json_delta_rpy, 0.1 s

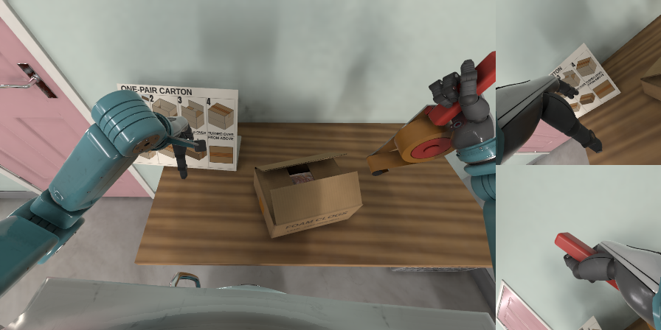R 457 -294 1262, 19 91 36, 94 -27 19, 0, tips 53 68 96, 20 39 72, 6 39 67. L 412 177 1081, 1 -1 -100, -99 -14 0, 96, tips 15 12 123, 21 -104 125, 4 -106 126. Base. Head 4 54. Camera 108 5 1468, 59 4 -81, 7 -100 0

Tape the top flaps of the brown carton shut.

{"right": {"position": {"x": 0.8, "y": 0.2, "z": -1.0}}, "left": {"position": {"x": 0.0, "y": -0.3, "z": -0.8}}}
